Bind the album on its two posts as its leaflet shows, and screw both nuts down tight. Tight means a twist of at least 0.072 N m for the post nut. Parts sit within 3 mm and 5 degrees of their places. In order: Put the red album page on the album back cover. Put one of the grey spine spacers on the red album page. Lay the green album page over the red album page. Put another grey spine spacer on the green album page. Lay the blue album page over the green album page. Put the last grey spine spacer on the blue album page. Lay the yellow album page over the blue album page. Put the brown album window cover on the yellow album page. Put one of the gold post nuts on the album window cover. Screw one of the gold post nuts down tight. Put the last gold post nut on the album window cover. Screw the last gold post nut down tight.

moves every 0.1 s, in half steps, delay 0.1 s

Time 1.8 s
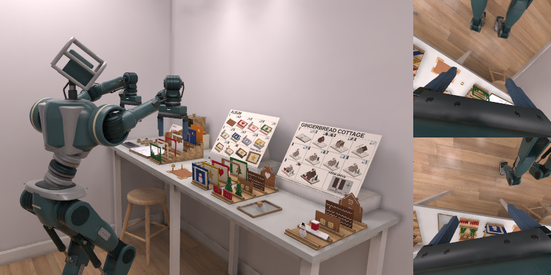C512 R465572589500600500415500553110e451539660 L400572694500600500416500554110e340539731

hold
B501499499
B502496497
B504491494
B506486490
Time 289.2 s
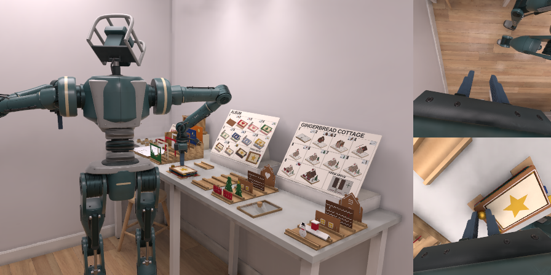C512 R468638719501600500511500401018e520534697 L310583687501600499540499409036e263550633

hold
R500500500500500500511
hold
hold
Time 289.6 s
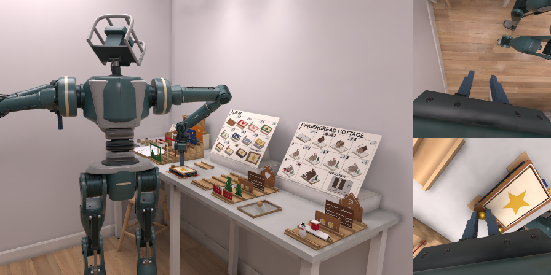C512 R468638719501600500509500400028e520534697 L310583687501600499540499409036e263550633

hold
hold
R500500500500482500500
R500500500500436500500
R500500500500396500500
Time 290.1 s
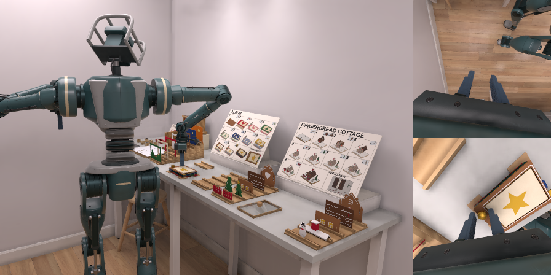C512 R468638720501600500520500402029e520534697 L310583687501600499540499409036e263550633

R500500500500382500500
R500500500500382500500
R500500500500382500500
R500500500500382500500
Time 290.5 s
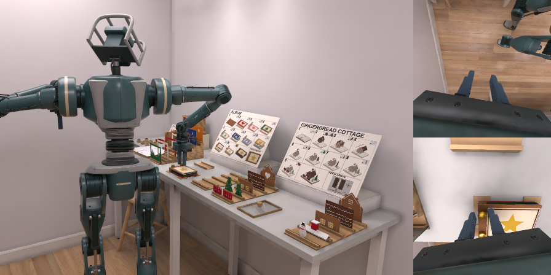C512 R467638720500600500588500453029e520534698 L310583687501600499540499409036e263550633

R500500500500380500500
R500500500500380500500
R500500500500380500500
R500500500500382500500
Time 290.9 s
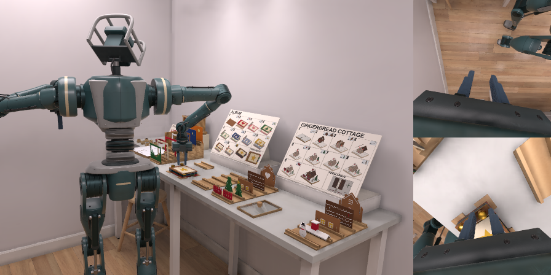C512 R467638720500600500592500540029e520534698 L310583687501600499540499409036e263550633

R502500500500382500500
R500500500500382500500
R500500500500382502500
R500500500500400502500
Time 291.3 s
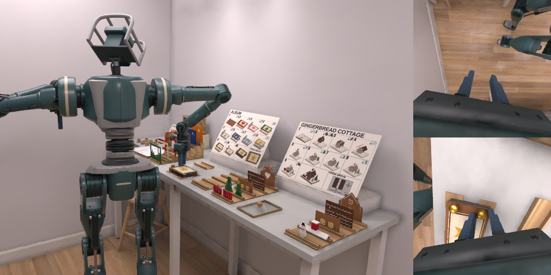C512 R467638719500600500526500597029e520533698 L310583687501600499540499409036e263550633

R500500500500446500500
hold
R500500500500498500500
R500500500
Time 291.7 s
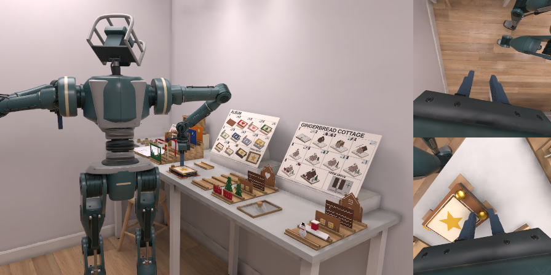C512 R467638719499600500491500600029e520533698 L310583687501600499540499409036e263550633

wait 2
R500500500500500500497
hold
R500500500500500500497
R500500500500500500497
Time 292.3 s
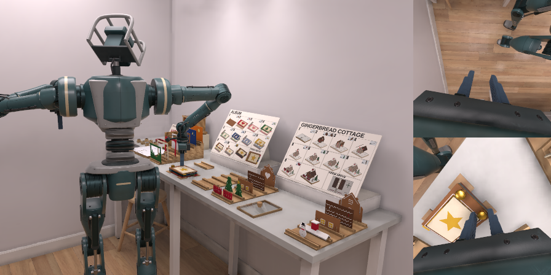C512 R467638719499600500491500600025e520533698 L310583687501600499540499409036e263550633

hold
R500500500500500500497
hold
R500500500500500500497
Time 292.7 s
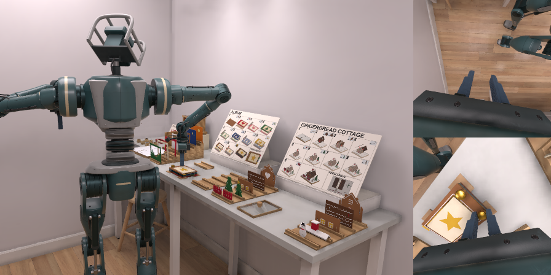C512 R467638719499600500491500600018e520533698 L310583687501600499540499409036e263550633

hold
R500500500500500500497
hold
hold
hold
R500500500500500500497
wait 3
R500500500500512500500
R500500500500544500500
R500500500500568500500
R500500500500578500500
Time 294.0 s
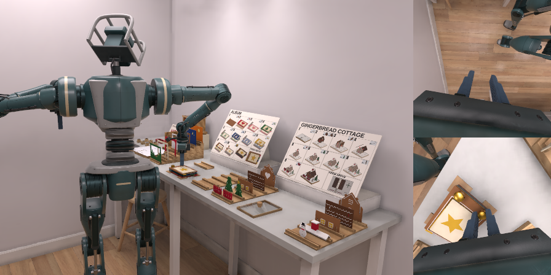C512 R467638719499600500506500600018e520533698 L310583687501600499540499409036e263550633

R500500500500580500500
R500500500500578500500
R500500500500578500500
R500500500500580500500
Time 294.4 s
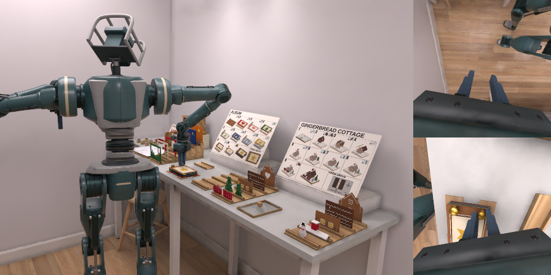C512 R467638720499600500566500575018e520533698 L310583687501600499540499409036e263550633

R500500500500580500500
R500500500500578500500
R500500500500578500500
R500500500500580500500
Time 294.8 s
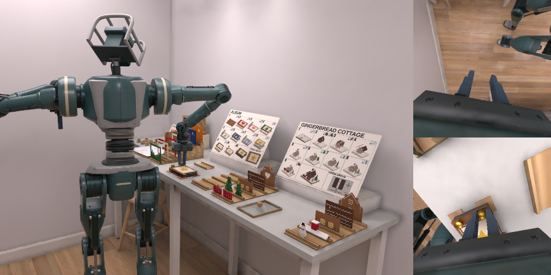C512 R467638720500600501595500532018e520533698 L310583687501600499540499409036e263550633

R500500500500580500500
R500500500500578500500
R500500500500578500500
R500500500500580500500
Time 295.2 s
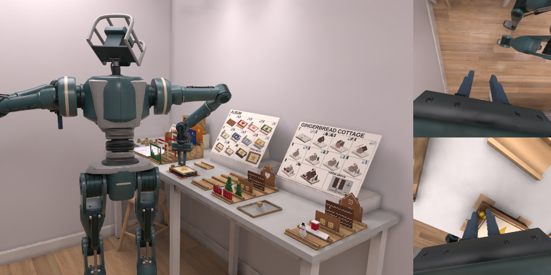C512 R467638720500600501596500473018e520533698 L310583687501600499540499409036e263550633

R500500500500580500500
R500500500500578500500
R500500500500578500500
R500500500500578500500
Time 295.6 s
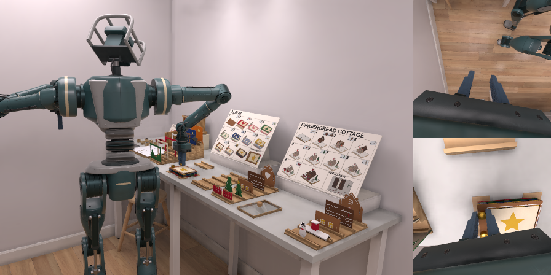C512 R468638720501600501558500419018e520534698 L310583687501600499540499409036e263550633

R500500500500580500500
R500500500500568500500
R500500500500536500500
hold
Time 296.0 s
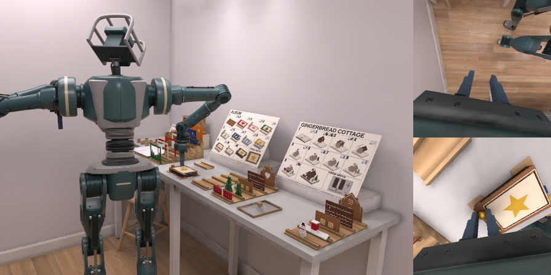C512 R468638719501600500510500400018e520534698 L310583687501600499540499409036e263550633

hold
R500500500500500500511
hold
hold
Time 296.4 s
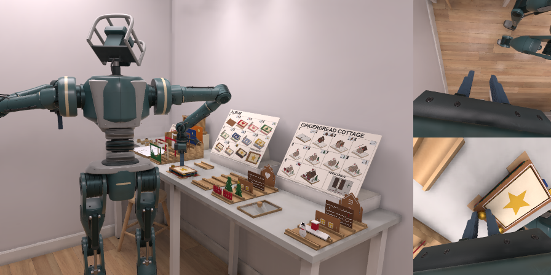C512 R468638719501600500509500400022e520534698 L310583687501600499540499409036e263550633

hold
hold
R500500500500482500500
R500500500500436500500
R500500500500396500500
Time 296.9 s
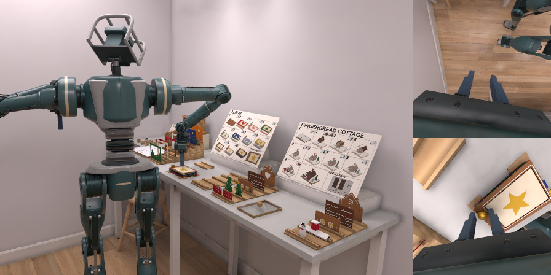C512 R468638720501600500520500402029e520534698 L310583687501600499540499409036e263550633

R500500500500382500500
R500500500500382500500
R500500500500382500500
R500500500500382500500
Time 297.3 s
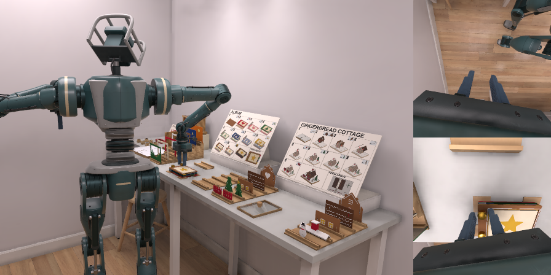C512 R467638720500600501588500452029e520533698 L310583687501600499540499409036e263550633

R500500500500380500500
R500500502500380500500
R500500500500382500500
R500500500500382500500
